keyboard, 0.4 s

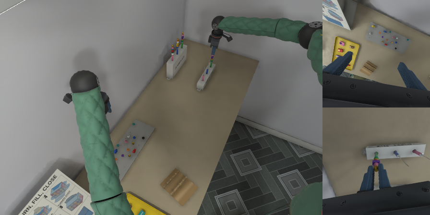R 324 951 1171, 0 100 0, -33 0 -95, 12. L -247 702 465, 0 100 0, 33 0 94, 110. Base. Camera 1123, -2 80 60, 100 2 0

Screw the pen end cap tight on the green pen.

R> f1 e45 x3
